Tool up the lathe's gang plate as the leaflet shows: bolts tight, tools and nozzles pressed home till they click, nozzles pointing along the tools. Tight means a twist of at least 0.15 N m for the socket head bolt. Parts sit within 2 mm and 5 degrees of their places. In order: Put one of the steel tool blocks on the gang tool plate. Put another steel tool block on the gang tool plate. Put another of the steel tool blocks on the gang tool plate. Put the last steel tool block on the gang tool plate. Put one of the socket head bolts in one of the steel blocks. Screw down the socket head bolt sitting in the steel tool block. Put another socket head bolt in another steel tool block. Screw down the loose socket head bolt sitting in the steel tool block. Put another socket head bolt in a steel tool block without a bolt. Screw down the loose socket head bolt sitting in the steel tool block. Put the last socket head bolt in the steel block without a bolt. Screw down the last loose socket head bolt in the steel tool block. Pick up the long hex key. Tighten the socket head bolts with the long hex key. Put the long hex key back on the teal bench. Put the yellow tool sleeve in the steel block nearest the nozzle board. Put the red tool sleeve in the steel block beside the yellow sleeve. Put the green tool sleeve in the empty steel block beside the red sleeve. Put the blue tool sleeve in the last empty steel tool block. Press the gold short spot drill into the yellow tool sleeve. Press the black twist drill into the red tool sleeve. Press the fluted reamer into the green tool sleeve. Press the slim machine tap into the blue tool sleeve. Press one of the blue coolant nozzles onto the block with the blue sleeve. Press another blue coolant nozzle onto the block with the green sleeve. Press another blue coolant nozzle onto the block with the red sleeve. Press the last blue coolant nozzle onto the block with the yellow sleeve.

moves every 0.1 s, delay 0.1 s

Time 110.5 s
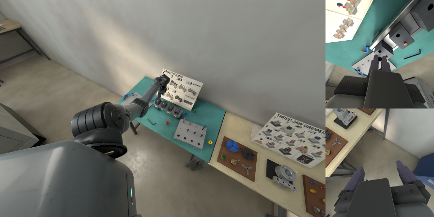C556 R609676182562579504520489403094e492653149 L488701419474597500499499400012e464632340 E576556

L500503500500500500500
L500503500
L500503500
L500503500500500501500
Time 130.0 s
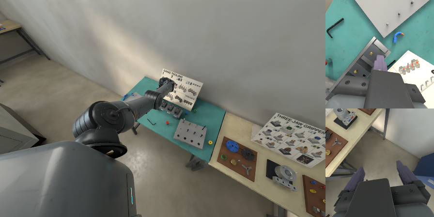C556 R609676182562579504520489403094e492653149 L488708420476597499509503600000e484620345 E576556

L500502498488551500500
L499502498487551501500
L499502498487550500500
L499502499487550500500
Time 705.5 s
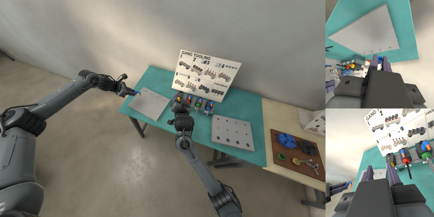C559 R521631348500535594588544484042e561644226 L450651373554578531463489592016e379586286 E515560

R458492476520490518500 L528469468510525496500
R457492475519489519500 L528469468512524495500
R458491474518488519500 L528469468513523494500
R459491474518487518500 L528468468513523493500
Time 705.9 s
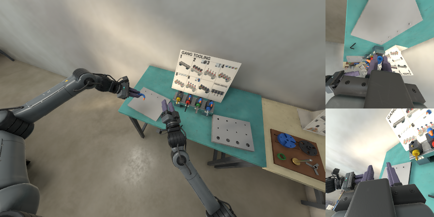C559 R502628337480504598572568512039e558650211 L462638358569570521497473596016e373582282 E515560

R459491477517487517500e498502489 L527469468512523493500
R463491483515488516500 L525471470512521494500
R475492497509493510500 L519477478509516495500
R487495508 L511485486506510497500
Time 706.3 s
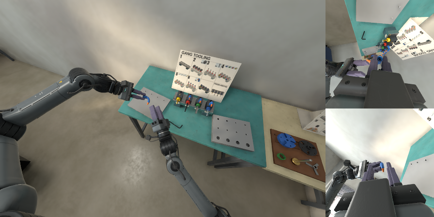C559 R486624328466475591550577540039e556652205 L474625344579560509524455586016e370580279 E515560

R495497510501499500500 L506492493503506498500
R498499506 L503497497501503499500
L502499498
R500500500
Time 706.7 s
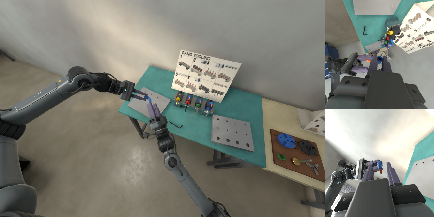C559 R484622331465473590548577542039e554651209 L476622341582558505530451582016e370579279 E515560

hold
hold
hold
R497499505501500500488
R495497510
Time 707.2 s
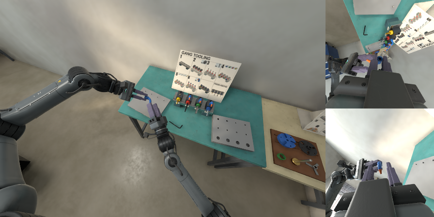C559 R484622332465473590548577542039e554651209 L476621341581558505530451582016e370579279 E515560

R495496511
R495497510
R496498509
R497498508
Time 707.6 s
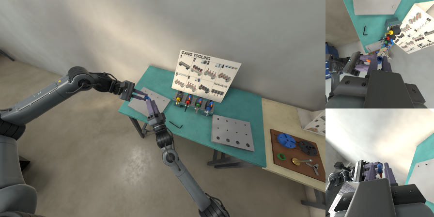C559 R481621336465473590548577542027e551650213 L476622341581558505530451582016e370579279 E515560

R498498505
R500499502
R500500501
hold
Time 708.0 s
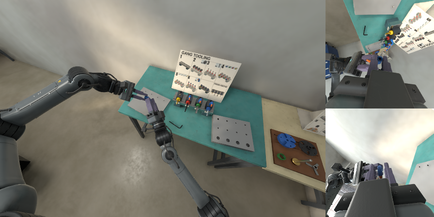C559 R481620338465473590548577542027e550649215 L476622341581558505530451582016e370579279 E515560

R500500500
R500500500500499500473
hold
hold
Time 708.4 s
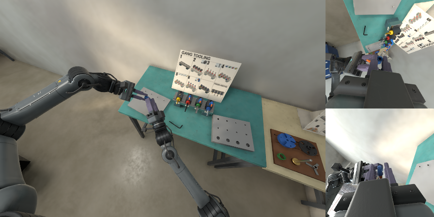C559 R481620338464473589548577543027e550649215 L476622341581558505530451582016e370579279 E515560

hold
hold
R501500500
hold
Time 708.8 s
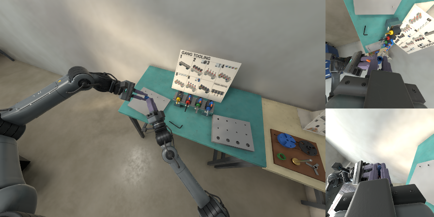C559 R481620338464472589548577543011e550649215 L476621341581558505530451582016e371579279 E515560

R501500500500501500500
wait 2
L500500500501500500518
hold
L499500500
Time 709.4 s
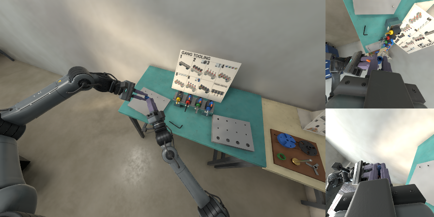C559 R481620338464472589548576543011e550649215 L476621341581558505530451582016e371579279 E515560

hold
hold
R499500500
L499499500
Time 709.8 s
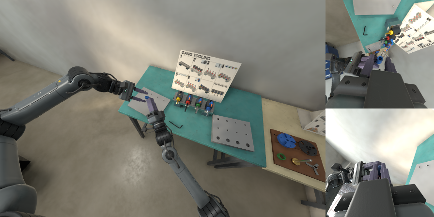C559 R481620338465472590548577542011e550649215 L476621341581558505530451582034e370579279 E515560

L491493499
L480487498
L468484494
L460484490
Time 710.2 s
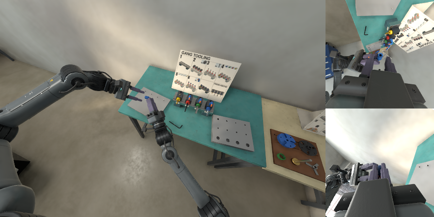C559 R481620338465473589548577543011e550649215 L470618341581558505530450582034e368578277 E515560

L457488486
R501501501499500499500 L459493483
R508504506496503495500 L469496486
R516506512493506492500 L480497491
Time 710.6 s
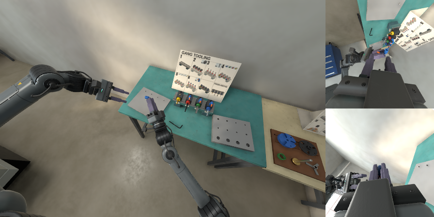C559 R481621339465475590550576541011e550649215 L452613334581558506530450582034e358573264 E515560

R520507515491508490500 L490498496
R520508516490508489500 L496500499
R520509515489508488500
R521509515489508488500e502496512 L500500500
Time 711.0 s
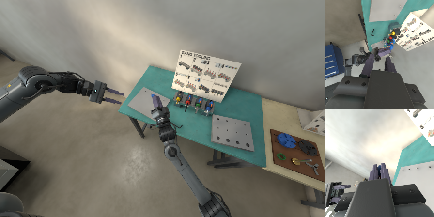C559 R490624345473492596566572524011e551649218 L447613332581558505530450581034e356571259 E515560

R522509516489508489500e501495514
R522510516489508489500e498494515
R521509515489508488500e498493516
R521509514489507488500
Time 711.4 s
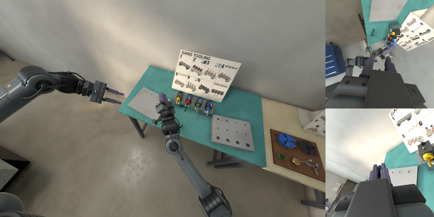C559 R500629352485513598579561504011e551646223 L448612332581558505530450582034e356571259 E515560

R521508514488507489500
R521509515488507489500
R521509515488506489500
R522508514487505489500
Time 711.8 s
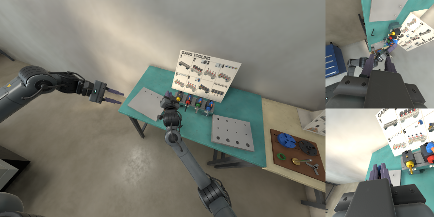C559 R509633359499531595588545486011e551642232 L447612332581558505530450582034e356571259 E515560

R522508513486505489500
R521508513486504489500
R521508513487504489500
R522508513487504490500
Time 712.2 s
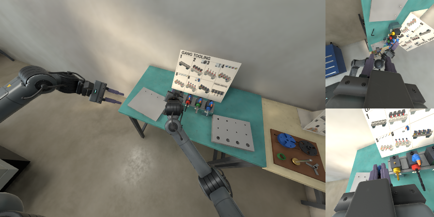C559 R519636365512549586593525473011e551636242 L448612332581558505530450582034e356571259 E515560

R521508513486504490500
R520508512487504490500
R515509508491503493500
R509511504494502496500
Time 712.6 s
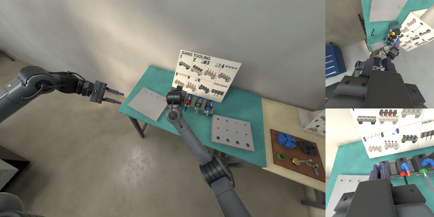C559 R528640370526562574593505464011e551626252 L448612333581558505530450581034e356571259 E515560

R504509502497501498500
R502504501499500499500
R501501501
hold
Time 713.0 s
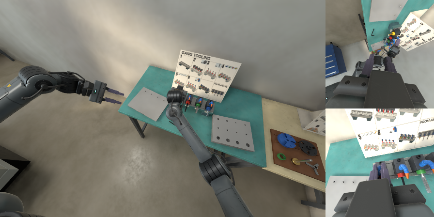C559 R530643371528564571593500463011e551624254 L448612332581558505530450582034e356571259 E515560

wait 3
R500501500
R500503500
R499505499
R499505499500500501500
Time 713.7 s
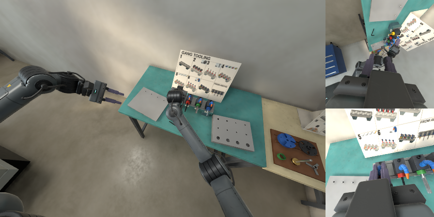C559 R530644371528564571593500463011e550624254 L448612332581558505530450582034e356571259 E515560

R500506500
R500506500
R500506500
R500505500
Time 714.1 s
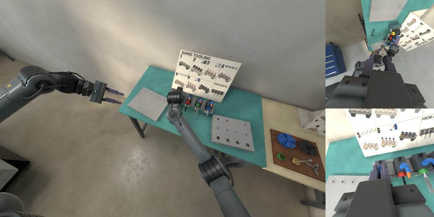C559 R529646371528564571593501463011e550625253 L448612332581558505530450582034e356571259 E515560

R500506500
R500507500
R500509500
R500510500
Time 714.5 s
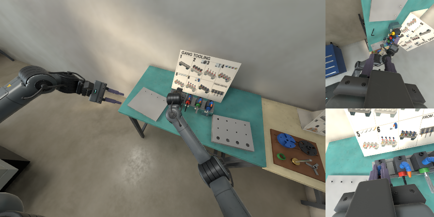C559 R529647371528564572593501463011e550626252 L448612332581558505530450582034e356571259 E515560

R500511500
R500510500
R500500500500500500500
R500500500499500500500
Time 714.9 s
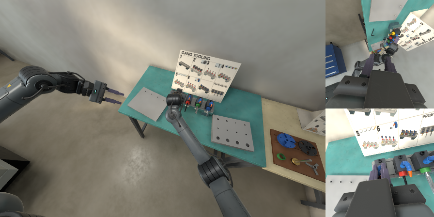C559 R529649371528563572593501463011e549626252 L448613333582558505530450582034e356571259 E515560

hold
hold
hold
hold
R500500500500500500526
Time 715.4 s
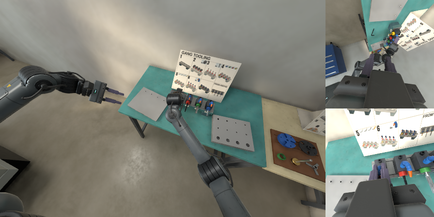C559 R529648371528564572593501463011e549626252 L448612332581558505530450582034e356571259 E515560

hold
hold
hold
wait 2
R500499500
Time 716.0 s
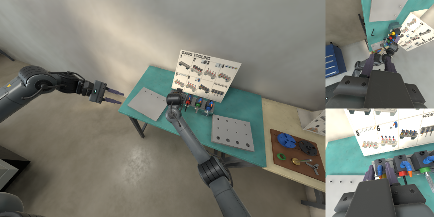C559 R529649371528564572593501463037e549626252 L448612332581558505530450582034e356571259 E515560

R499489497
R498476492499500501500
R501466482497500501500
R504463472495500502500
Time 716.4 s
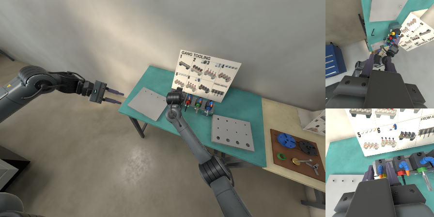C559 R529643369528564571593501463037e551625253 L448612332581558505530450582034e356571259 E515560

R510468463492500503500
R515473457490500503500
R517476455489500504500
R517477456489500504500
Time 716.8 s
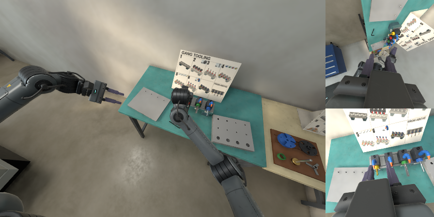C559 R533629354525572564593501463037e564623254 L447612332581558505530450582034e356571259 E515560

R513482466491501503500
R509488478493501502500
R505493488
R502497494498500500500
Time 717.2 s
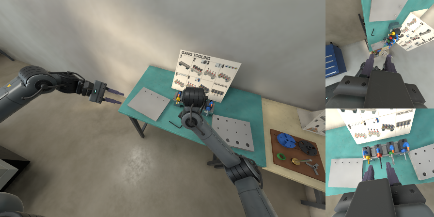C559 R538621339521581555593501463037e575620253 L448612332581558505530450582034e356571259 E515560

R501499497
R501499499499500500500
hold
R500500500
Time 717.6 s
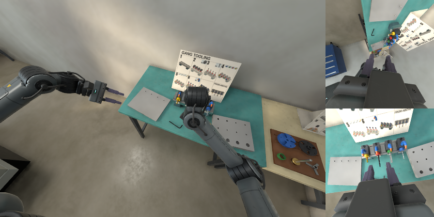C559 R539619337521582553593500463037e576619253 L448612332581558505530450582034e356571259 E515560

hold
hold
hold
hold
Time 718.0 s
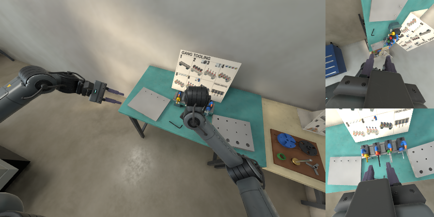C559 R539619337521582553593500463037e576619253 L448612332581558505530450582034e356571259 E515560

hold
hold
hold
hold
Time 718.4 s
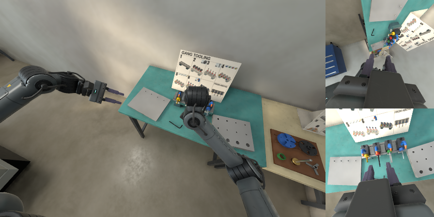C559 R539619337521582553593500463037e576619253 L448612332581558505530450582034e356571259 E515560

done
